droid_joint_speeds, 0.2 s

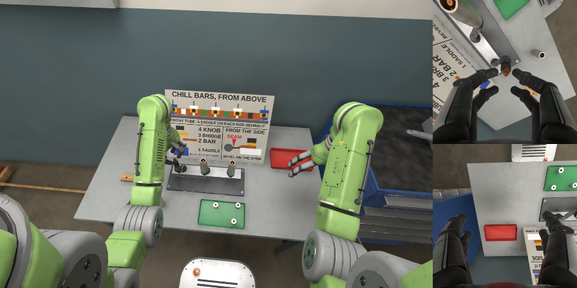R joints 15 -31 91 56 113 156 9, 439 -291 1042, 0 0 -100, 0 100 0, 126, tips 18 -74 147, 18 74 147, -18 74 147, -18 -74 147. L joints 2 -8 51 74 108 162 69, 489 213 985, 0 0 -100, -80 60 0, 23, tips 18 20 147, 18 -19 146, -18 -19 146, -18 19 146. Torso joints 806. Base. Head 5 55. Camera 105 6 1642, 57 5 -82, 9 -100 0

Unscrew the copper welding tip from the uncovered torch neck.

[0.00, 0.00, 0.00, 0.00, 0.00, 0.00, 0.00, 0.00, 0.000, 0.000, 0.000, 0.000, 0.000, 0.000, 0.000, 0.000, 0.000, 0.000, 0.000, 0.000, -0.02, -0.04, 0.07, -0.05, 0.16, -0.18, -0.53, 0.81, 0.000, 0.000, 0.000, 0.000, 0.000, 0.000, 0.000, 0.000, 0.000, 0.000, 0.000, 0.000, 0.000, 0.000, 0.000, 0.00, 0.00, 0.00]
